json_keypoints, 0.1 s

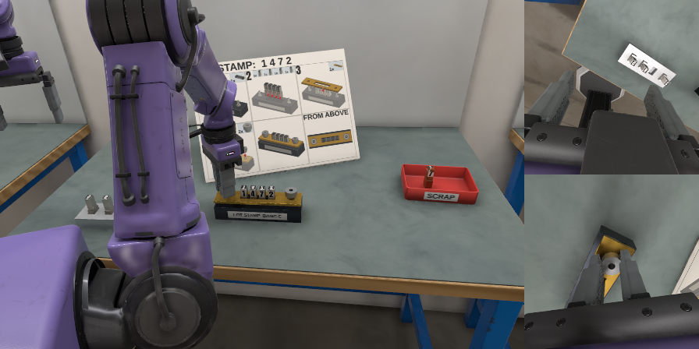R 463 -363 67, 1 1 -100, 97 25 1, 24. L 557 -6 249, 0 0 -100, 0 -100 0, 94. Camera -242 -290 519, 84 -19 -52, -25 -97 -5
{"right": {"points": [461.8, -363.5, 186.7, 442.0, -368.2, 66.4, 484.3, -357.1, 67.0]}, "left": {"points": [556.6, -6.4, 368.9, 556.6, -63.3, 248.9, 556.7, 50.7, 249.0]}}

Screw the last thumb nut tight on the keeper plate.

{"right": {"points": [462.8, -362.5, 186.5, 443.5, -358.5, 66.4, 483.3, -366.8, 66.7]}, "left": {"points": [556.5, -5.9, 369.0, 556.5, -63.0, 249.1, 556.6, 51.0, 249.0]}}
